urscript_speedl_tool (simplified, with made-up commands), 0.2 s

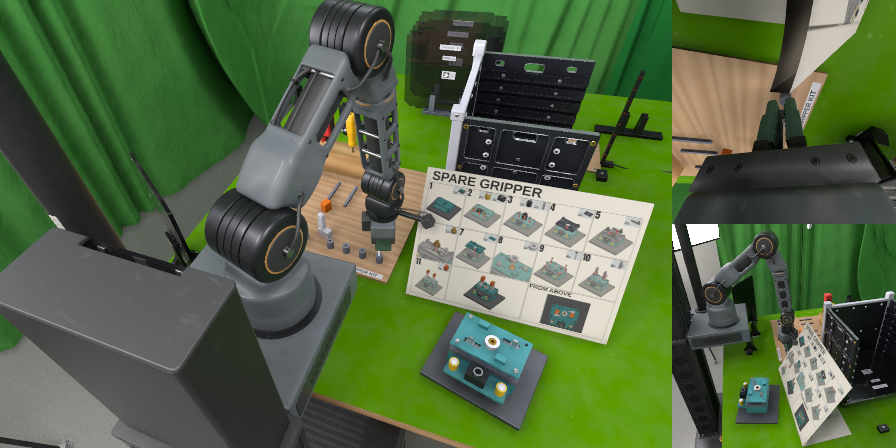R 56 775 692, 1 100 0, -8 0 -100, 8. Base. Camera 851, -5 71 70, 100 7 0

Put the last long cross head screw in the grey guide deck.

speedl(in_tool([0.014, 0.026, -0.194, 0.00, 0.00, 0.00]), a=5)
rq_move(255)
set_base([0.000, 0.000, 0.00])
